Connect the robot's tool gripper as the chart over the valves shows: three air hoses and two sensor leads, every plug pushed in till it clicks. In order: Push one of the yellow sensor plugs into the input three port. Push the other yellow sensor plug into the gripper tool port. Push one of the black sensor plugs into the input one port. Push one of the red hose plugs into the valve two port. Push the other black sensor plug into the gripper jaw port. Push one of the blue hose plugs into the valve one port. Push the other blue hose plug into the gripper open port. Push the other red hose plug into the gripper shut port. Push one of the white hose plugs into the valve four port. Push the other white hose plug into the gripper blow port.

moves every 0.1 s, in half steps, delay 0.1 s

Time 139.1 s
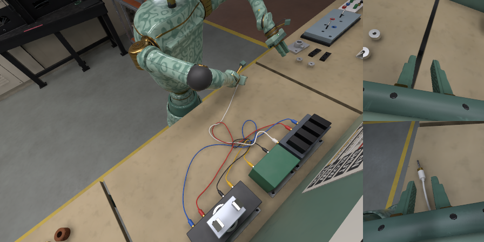C556 R559685440543564564583500444028e498602363 L624664453553564444428500431028e579603550

R500502502500498500500
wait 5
R500500500
hold
hold
hold
R503510512500498500500
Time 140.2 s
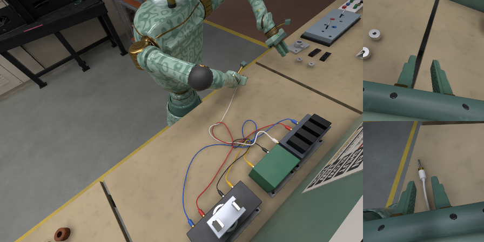C556 R559686441541564565585500447028e499604364 L624664453553564444428500431028e579603550

R511520525500494500500
R514530535500492498500
R516534539500494498500
R514536535500496500500
R511534527500496500500
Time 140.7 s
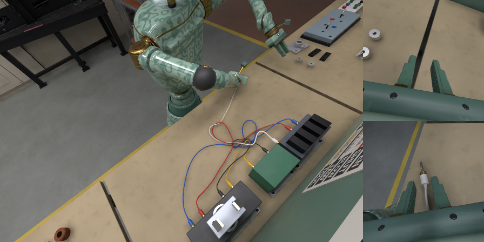C556 R562692447538563568587500451028e503610370 L624664453553564444428500431028e579603550

R507528518
R506520510
R502510506
hold
hold
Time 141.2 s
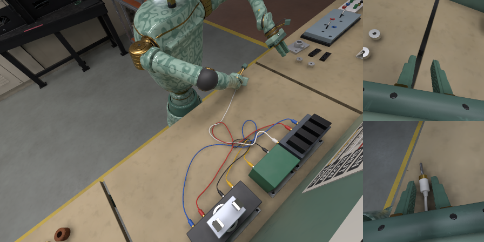C556 R564699452536563568588500453028e505617375 L624664453553564444428500431028e579603550

R500500498500500500472
hold
hold
R498498500
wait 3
R500478500500506500500
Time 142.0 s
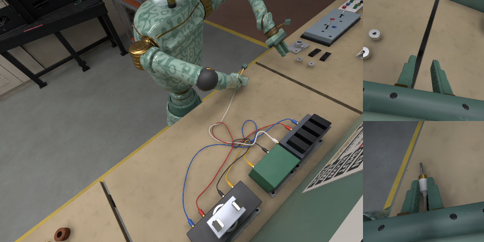C556 R564699452536563568588500453015e505617375 L624664453553564444428500431028e579603550

R500452498500514500500
R498434490500520500500
R491428478500526500500
R478440449500530500500
R467462424500532500500
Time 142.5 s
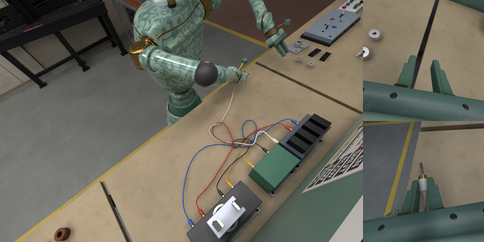C556 R564686449546564562580500440015e504605370 L624664453553564444427500431028e579603550

R460482408500532500500e435496425
R457496402500530500500e427510425
R453502402500528500500
R453504402500528500500
R455504400500528502500
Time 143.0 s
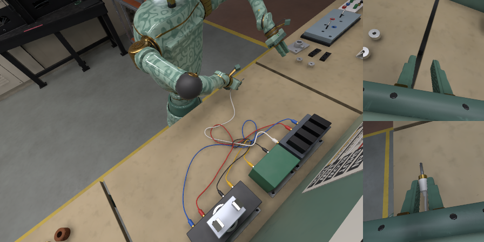C556 R553681425562563546560500420015e486602351 L624664453553564444427500431028e579603550

R453504400500528502500
R453504400500528500500
R453504402500528500500
R453504400500530500500
R453502400500530500500e399512477
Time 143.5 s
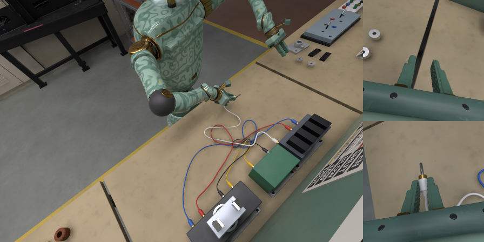C556 R540681399572563528537500407014e462604339 L624664453553564444427500431028e579603550

R451502400500528500500e393518485
R451502402500528500500e390522493
R451502400500530500500e398514499
R451500400498530500500e404512508
R451500400498528500500
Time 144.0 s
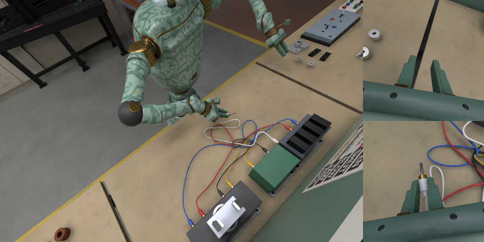C556 R527682372577563508510501400014e433607335 L624664453553564444427500431028e579603550

R451500402500528500500
R451500402500530500500e427508519
R451498400500530500500e435508521
R449500400500528500500e443498519
R451498402500528498500e457492516
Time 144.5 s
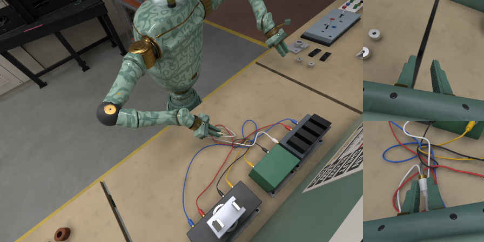C556 R515682347576564489485500401014e412609340 L624664453553564444427500431028e579603550

R450500404500530500500e461496516
R449498402500530500500e467496514
R447500401498528500500
R449498402498528500500
R449500402500530500500
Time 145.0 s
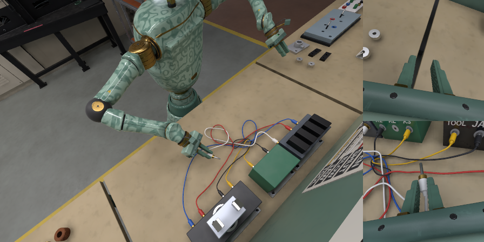C556 R500682318570563467457500410014e402608344 L624664453553564444427500431028e579603550

R453500402500532500500
R462506404500532500500
R474512409500534500500
R492518422500532500500
R505520440500526502500
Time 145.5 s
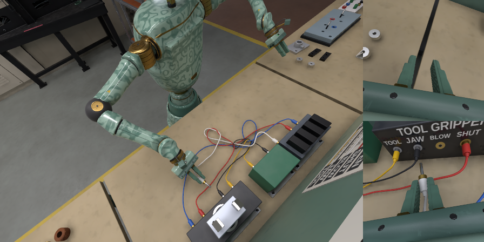C556 R489684291558564449433501426014e403608343 L624664453553564444428500431028e579603550

R512518461498520502500
R513514475498516500500
R509506488
R502502498500502500500
hold
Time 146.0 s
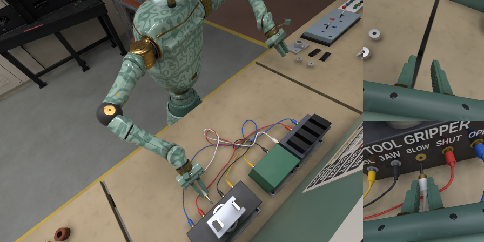C556 R491689280548563439421500438014e412610339 L624664453553564444428500431028e579603550

R500498502
hold
hold
R500502494500498500500
R503504486498496498500
R505502486
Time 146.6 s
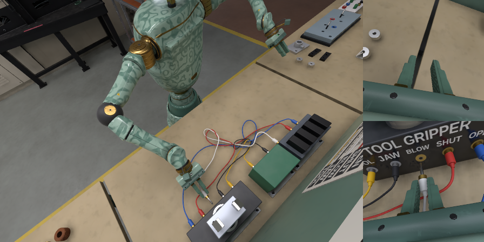C556 R492689280548563440422500438014e413610339 L624664453553564444428500431028e579603550

R507498488
R511496488
R513498487
R511498484
R513498485
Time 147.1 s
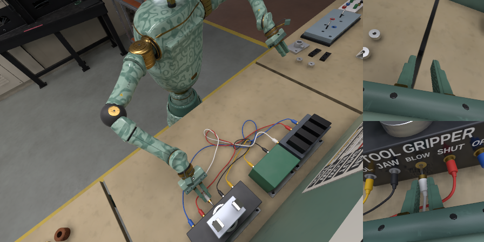C556 R494689276549563440422500437014e416611338 L624664453553564444428500431028e579603550

R513498483
R517498481
R515498481
R517498479
R519498475
